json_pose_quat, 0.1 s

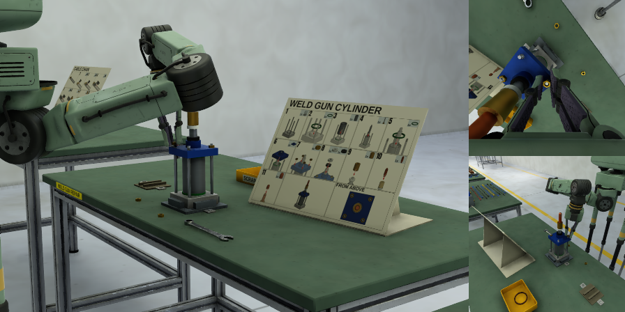R 624 100 176, 10 -10 -99, -70 70 -14, 13. Base. Camera -193 -1353 408, 56 81 -17, 82 -57 0
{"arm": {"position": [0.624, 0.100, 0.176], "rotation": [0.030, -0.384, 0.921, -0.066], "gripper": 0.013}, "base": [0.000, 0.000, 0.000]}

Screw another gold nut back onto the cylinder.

{"arm": {"rotation": [0.033, -0.328, 0.942, -0.068], "gripper": 0.009}}
